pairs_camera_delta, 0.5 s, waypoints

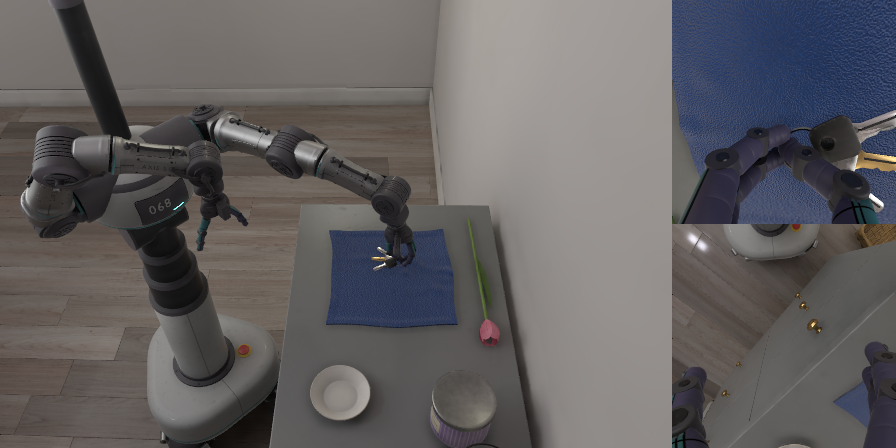R -219 17 1148, 4 69 72, 74 -50 44, 83, tips 0 -50 96, 8 49 97, -8 49 97. L 140 74 1246, 21 74 64, -96 3 27, 0, tips 0 3 95, 8 -2 97, -8 -3 97. Camera 1009, -4 -69 -72

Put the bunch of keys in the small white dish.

R: position x=-37 y=+22 z=-19 | L: position x=-36 y=+45 z=-69 rotation rx=-20.3 ry=-12.0 rz=-9.4 grip=+1 thumb thumb_x=+0 thumb_y=-20 thumb_z=-14 index index_x=+0 index_y=+17 index_z=-10 middle middle_x=+0 middle_y=+18 middle_z=-11
